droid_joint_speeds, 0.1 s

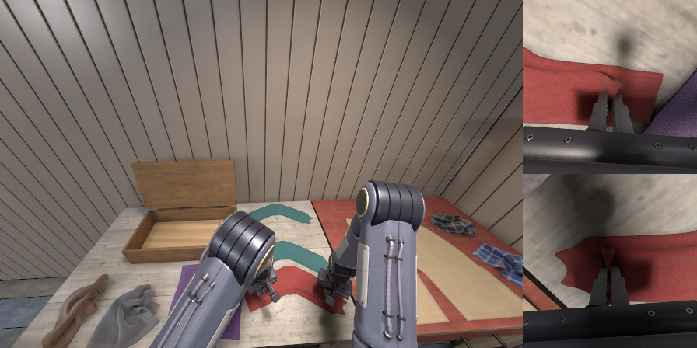R joints -3 43 -29 125 -1 9 14, 342 -292 18, 0 0 -100, 52 86 0, 3. L joints -54 67 -27 105 23 26 39, 373 -30 19, -1 0 -100, -37 93 1, 7. Torso joints 563. Base. Camera 61 -9 796, 83 -6 -56, -8 -100 0

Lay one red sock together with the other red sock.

[0.11, -0.02, 0.02, 0.03, -0.03, -0.05, -0.06, 0.82, 0.03, -0.04, 0.00, 0.07, -0.01, -0.04, -0.04, 0.82, 0.000, 0.000, 0.000, 0.00]
